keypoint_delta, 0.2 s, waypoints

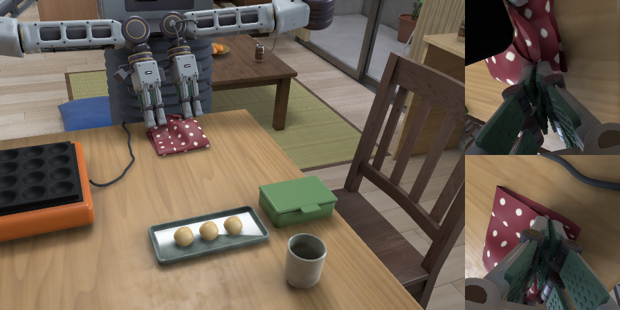R -174 547 1012, 26 84 -48, -37 55 75, 2. L -82 544 1063, 25 84 -49, -37 55 75, 2. Camera 589, 3 54 84, 100 -5 0

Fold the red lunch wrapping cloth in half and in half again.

R497512507500499499504495491 L497512506504495493501500500
